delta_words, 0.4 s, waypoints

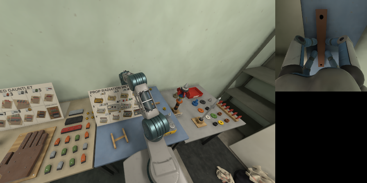R -121 706 671, 0 100 0, 43 0 90, 42, tips 0 -30 157, 31 0 157, 0 32 157, -32 0 157. Base. Camera 724, 0 68 74, 100 0 0

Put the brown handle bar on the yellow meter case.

R right 0 tipaway 0 close 19t500508497i486500495m500486495r513500495 B500500500
